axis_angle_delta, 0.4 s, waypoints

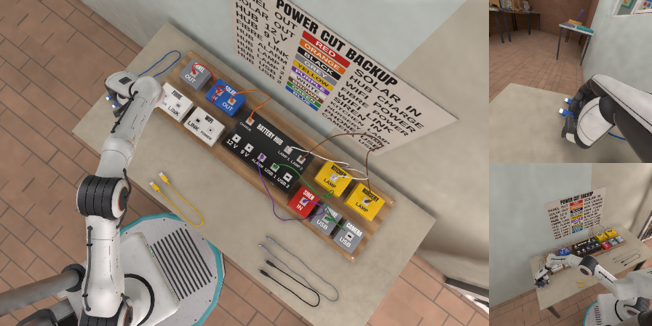R 326 667 1, -36 0 -93, -17 98 6, 1, tips 24 50 155, 26 82 157, 9 61 105, -14 57 94, -30 55 84. Base. Camera 529 49 1277, 7 13 -99, 86 -51 0

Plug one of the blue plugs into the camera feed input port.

position: -0.1 -0.1 -0.1; rotation: -0.89 -0.20 0.41 0.1; gripper: 0.0; thumb: 0.0 0.2 -0.2; index: 0.0 -0.3 -0.2; middle: 0.0 0.0 -0.5; ring: 0.0 0.0 -0.3; little: 0.1 0.1 -0.4
